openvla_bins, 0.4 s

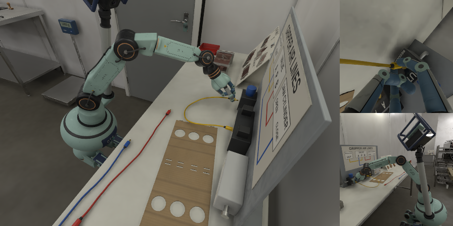R 316 -75 911, 63 70 33, 70 -33 -63, 19, tips 0 28 100, 13 2 145, -12 0 145. Base. Camera 618, 1 -74 -67

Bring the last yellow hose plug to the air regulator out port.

130 128 127 128 128 128 8 128 128 128 128 128 128 128 128 128 128 128 128
